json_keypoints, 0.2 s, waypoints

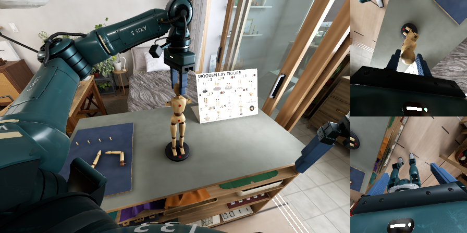R 327 -133 363, 0 0 -100, 0 -100 0, 110. L 481 260 353, 0 -1 -100, 47 88 -1, 42. Base. Head 31 38. Camera 103 45 570, 67 41 -62, 52 -86 0
{"right": {"points": [326.5, -133.3, 483.1, 326.6, -68.0, 363.3, 326.5, -198.0, 363.0]}, "left": {"points": [480.3, 261.6, 473.3, 495.0, 287.6, 353.0, 466.0, 232.6, 353.7]}, "base": [0.0, 0.0, 0.000], "head": [0.545, 0.671]}

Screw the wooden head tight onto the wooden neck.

{"right": {"points": [326.4, -133.3, 483.0, 326.5, -68.0, 363.2, 326.4, -198.0, 362.9]}, "left": {"points": [480.2, 261.6, 473.4, 496.1, 290.3, 353.0, 464.8, 229.8, 353.7]}}
